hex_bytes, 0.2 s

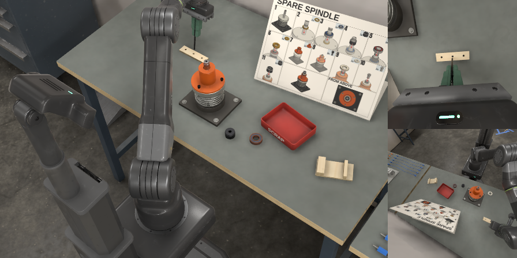R -99 1253 1442, -13 98 -17, -78 0 63, 4. Base. Camera 1349, -7 78 62, 100 9 0

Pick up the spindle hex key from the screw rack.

8017FF7E6800800800FF4800800800
